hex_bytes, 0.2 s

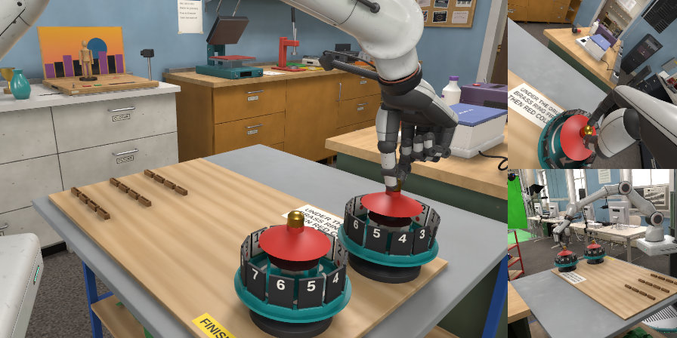R 269 269 711, -2 100 -4, 74 4 68, 8, tips 19 46 176, 24 86 179, 9 63 102, -14 59 91, -31 57 82. Base. Camera 465, 1 34 94, 100 -2 0

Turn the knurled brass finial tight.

800800800800800800FFF7CD7368327E68CC832800800800800800800800800800800800800
